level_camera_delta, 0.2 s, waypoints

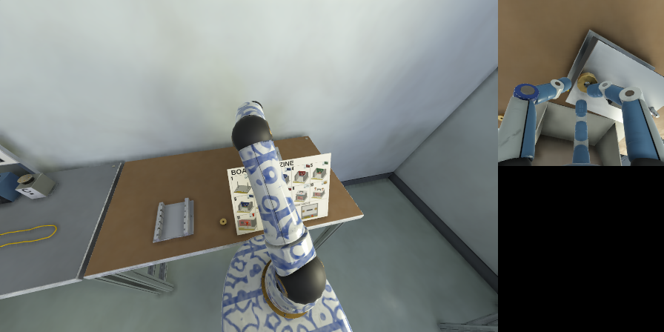R 16 622 627, -1 100 0, 100 1 5, 28, tips 0 -24 146, 11 12 141, -22 13 146. Base. Camera 1595, 0 75 66, 100 0 0

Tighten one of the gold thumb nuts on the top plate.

R500505503500500500524t500500500i536511509m500500500 B500500500
